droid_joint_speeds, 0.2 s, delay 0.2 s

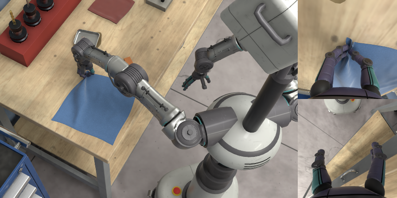R joints 129 -11 45 101 -44 -43 -16, 274 30 905, 0 0 -100, 0 100 0, 83, tips 0 -50 96, 8 49 97, -8 49 97. L joints 107 28 -15 35 7 -69 31, 415 419 912, 3 1 -100, -43 -90 -2, 0, tips 0 7 97, 8 -3 98, -8 -5 98. Torso joints 313. Camera -440 510 2334, 43 -18 -88, -29 -96 5

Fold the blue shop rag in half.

[0.01, 0.00, 0.00, 0.02, 0.00, 0.01, 0.01, 0.00, 0.000, 0.000, 0.000, 0.000, 0.000, 0.000, 0.000, 0.000, 0.000, 0.42, -0.07, -0.10, 0.58, -0.09, 0.22, -0.08, 1.00, 0.000, -0.056, -0.022, 0.000, 0.041, -0.021, 0.000, 0.019, -0.014, 0.000]
